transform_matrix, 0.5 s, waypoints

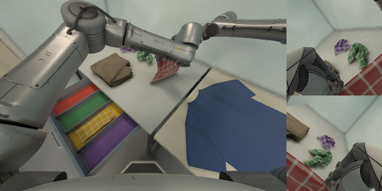R 787 -255 1023, 19 13 -97, 74 63 23, 0, tips 18 45 134, 25 52 135, 8 54 136, -11 52 131. L 680 -109 1023, 19 13 -97, -84 -49 -23, 0, tips 19 -53 132, 27 -58 137, 6 -48 133, -11 -52 132. Base. Head 0 52. Camera 132 -3 1374, 62 0 -79, 0 -100 0
right matrix: -0.641 0.744 0.188 0.787 0.767 0.629 0.128 -0.255 -0.023 0.226 -0.974 1.023; gripper: 0.000; thumb: 0.018 0.045 0.134; index: 0.025 0.052 0.135; middle: 0.008 0.054 0.136; ring: -0.011 0.052 0.131
left matrix: 0.503 -0.843 0.192 0.680 -0.864 -0.487 0.126 -0.109 -0.012 -0.229 -0.973 1.023; gripper: 0.000; thumb: 0.019 -0.053 0.132; index: 0.027 -0.058 0.137; middle: 0.006 -0.048 0.133; ring: -0.011 -0.052 0.132
base: 0.000 0.000 0.000
head: -0.002 0.900

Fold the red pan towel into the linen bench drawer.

right matrix: -0.569 0.780 0.262 0.777 0.822 0.547 0.156 -0.225 -0.022 0.304 -0.952 1.063; thumb: 0.021 0.074 0.119; index: 0.020 0.034 0.127; middle: 0.006 0.043 0.130; ring: -0.011 0.051 0.131
left matrix: 0.431 -0.863 0.264 0.680 -0.902 -0.405 0.150 -0.069 -0.023 -0.303 -0.953 1.063; thumb: 0.021 -0.076 0.120; index: 0.020 -0.035 0.126; middle: 0.006 -0.044 0.130
